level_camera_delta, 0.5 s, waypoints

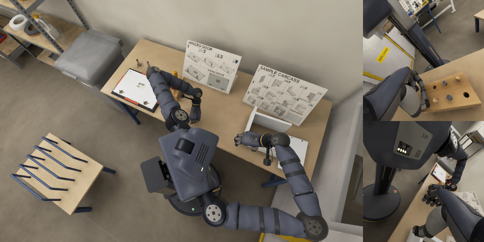R 225 976 264, 0 100 0, -91 0 42, 68, tips 15 5 124, 21 88 125, 4 88 125, -13 88 122, -28 90 109. L -54 1241 551, -1 100 -4, 20 4 98, 2, tips 17 -34 106, 18 -58 107, 6 -44 74, -10 -40 66, -21 -39 60. Base. Camera 1282, -10 91 40, 99 11 0

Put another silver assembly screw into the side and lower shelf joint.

R500499501500500500501t500500500i500501500m500500500r500500500l500500500 L500504500500500500501t500503501i500502501m499500500r500500501l500500501 B500500500
